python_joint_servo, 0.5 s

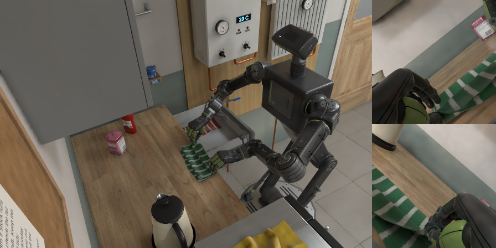R joints 18 49 -33 127 16 -56 43, 487 -185 959, 40 11 -91, 88 22 42, 0, tips 16 47 122, 22 55 126, 3 52 124, -12 49 122, -28 51 109. L joints 79 25 -121 119 -16 -85 113, 482 16 942, 63 -14 -77, -75 18 -64, 15, tips 15 -31 124, 21 -62 125, 4 -62 125, -13 -61 122, -27 -63 110. Torso joints 464. Base. Camera 939 875 2002, -28 -73 -62, -90 43 -9
right.servo_j([0.322, 0.858, -0.572, 2.221, 0.271, -0.981, 0.746])
right.gripper.move(0.000)
right.move_thumb(0.016, 0.047, 0.122)
right.move_index(0.022, 0.055, 0.126)
right.move_middle(0.003, 0.052, 0.124)
right.move_ring(-0.012, 0.049, 0.122)
right.move_little(-0.028, 0.051, 0.109)
left.servo_j([1.377, 0.436, -2.107, 2.081, -0.286, -1.480, 1.981])
left.gripper.move(0.015)
left.move_thumb(0.015, -0.031, 0.124)
left.move_index(0.021, -0.062, 0.125)
left.move_middle(0.004, -0.062, 0.125)
left.move_ring(-0.013, -0.061, 0.122)
left.move_little(-0.027, -0.063, 0.110)
torso.move(0.464)
base.move(0.000, 0.000, 0.000)

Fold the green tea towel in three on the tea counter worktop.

right.move_thumb(0.019, 0.067, 0.111)
right.move_index(0.020, 0.039, 0.119)
right.move_middle(0.004, 0.048, 0.122)
right.move_ring(-0.012, 0.050, 0.122)
left.servo_j([1.384, 0.439, -2.100, 2.089, -0.276, -1.479, 1.974])
left.move_thumb(0.015, -0.032, 0.124)
left.move_ring(-0.013, -0.062, 0.122)
left.move_little(-0.027, -0.064, 0.110)
